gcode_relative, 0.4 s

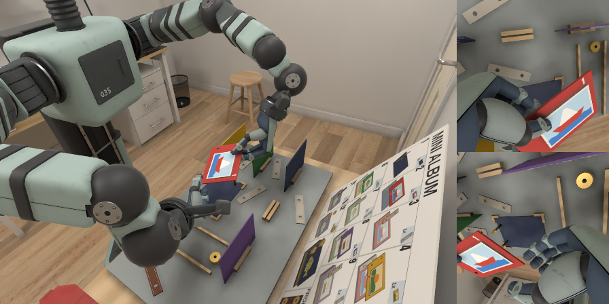R 484 -176 159, -31 95 0, 0 0 -100, 29, tips 13 19 104, 18 60 105, 3 60 105, -10 61 102. L 507 -50 150, -73 -62 -30, -37 -1 93, 0, tips 13 -32 104, 17 -45 105, 3 -44 105, -11 -42 102. Base. Camera 709 -464 534, -37 68 -63, 91 42 -8

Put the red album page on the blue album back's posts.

T1 G91 G1 X3.3 Y6.6 Z-1.1 A0.0 B0.0 C0.0 S29.4
T2 G91 G1 X-22.3 Y2.6 Z7.9 A-0.7 B16.6 C3.8 S0.0
